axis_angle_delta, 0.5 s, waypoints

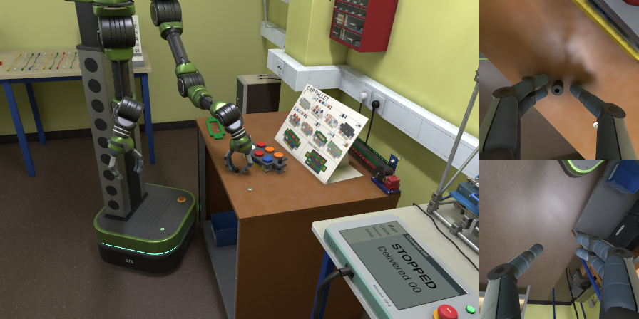R 206 -467 75, 16 0 -99, 55 83 9, 50, tips 0 -34 146, 12 33 146, -12 33 146. L 559 -230 19, -8 1 -100, 98 -17 -8, 33, tips 0 25 145, 12 -25 147, -12 -25 147. Base. Camera 854 -1507 826, -19 84 -50, 97 24 4

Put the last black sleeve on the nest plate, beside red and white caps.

right position: 0.0 0.0 0.0; rotation: -1.00 -0.08 0.00 0.1; gripper: 5.1; thumb: 0.0 0.0 0.0; index: 0.0 0.0 0.0; middle: 0.0 0.0 0.0
left position: 0.0 0.0 -0.1; rotation: 0.05 0.95 -0.31 0.1; gripper: 0.0; thumb: 0.0 -2.1 -0.5; index: 0.0 2.0 -0.4; middle: 0.0 2.0 -0.4
base: 0.0 0.0 0.0
